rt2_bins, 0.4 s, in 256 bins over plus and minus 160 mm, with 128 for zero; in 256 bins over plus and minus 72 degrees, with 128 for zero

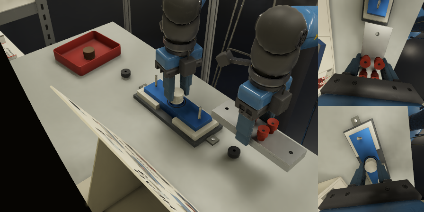R 445 11 70, 0 -1 -100, -98 22 0, 34. L 447 227 107, 0 0 -100, -100 4 0, 56. Base. Camera 920 455 608, -51 -54 -67, -73 68 1

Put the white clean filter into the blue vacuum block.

0 128 129 125 129 128 128 173 128 128 128 128 128 128 131 128 128 128
